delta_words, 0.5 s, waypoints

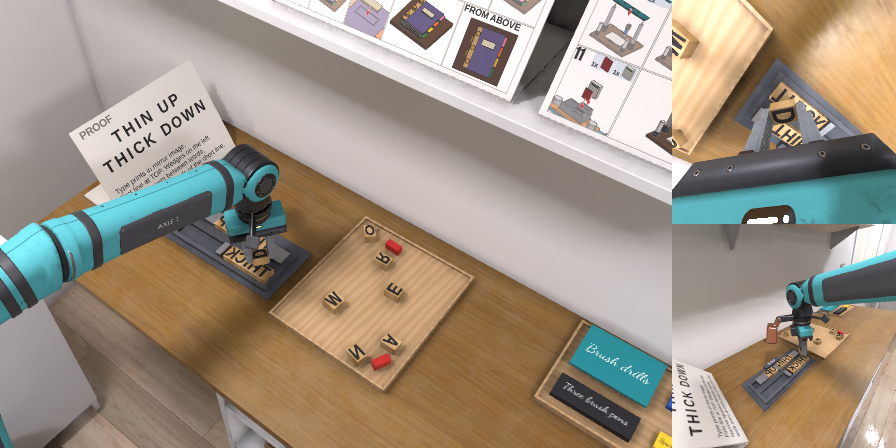R -149 1059 863, 0 100 0, -96 0 -28, 33. Base. Camera 1137, 0 75 67, 100 -1 0

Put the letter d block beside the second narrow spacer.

R left 64 down 3 away 43 ccw 25 close 5
